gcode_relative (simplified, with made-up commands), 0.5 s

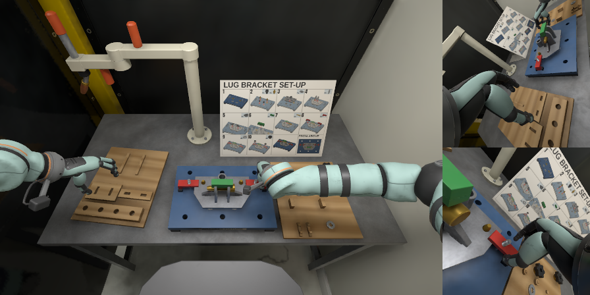R 422 -128 87, 1 0 -100, 100 0 1, 23, tips 13 15 104, 13 64 105, 6 37 62. L 347 317 212, 0 -1 -100, -77 64 0, 60, tips 13 -3 104, 20 -75 105, 5 -75 105. Base. Head 0 50. Camera 83 1 690, 62 0 -78, 0 -100 0

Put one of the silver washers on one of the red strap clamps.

T1 G91 G1 X-3.7 Y-48.9 Z17.0 A3.1 B0.6 C26.9 S23.3
T2 G91 G1 X-0.1 Y-0.4 Z0.1 A0.0 B0.0 C0.0 S59.7
